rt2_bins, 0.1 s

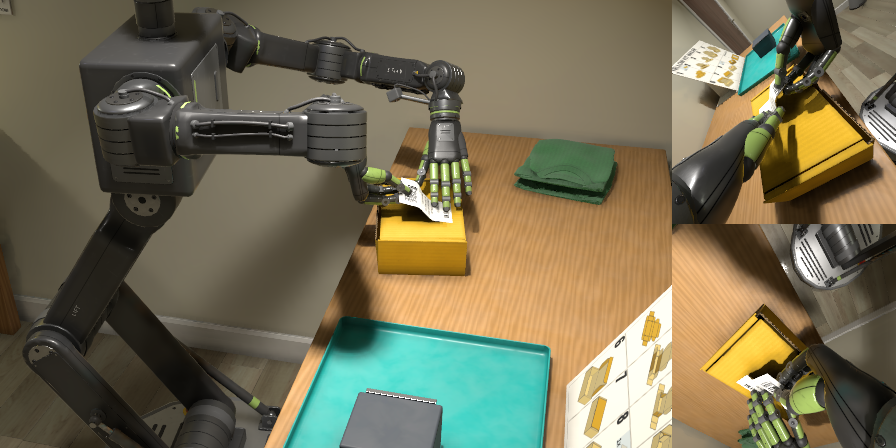R 444 74 956, 91 24 -34, -35 2 -93, 0, tips 16 40 124, 23 50 125, 4 52 125, -13 47 122, -27 49 109. L 504 189 910, 0 4 -100, -11 99 4, 30, tips 56 -104 74, 27 -143 97, 5 -154 101, -17 -145 97, -40 -122 85. Base. Camera 529 -1366 1732, -13 85 -50, 99 14 -2

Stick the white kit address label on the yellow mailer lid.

0 128 128 128 128 128 128 255 128 128 128 128 128 128 128 128 128 128 128 128 128 128 128 128 128 127 127 128 128 178 128 128 128 128 128 128 128 127 128 128 128 128 128 128 128 128 128 128
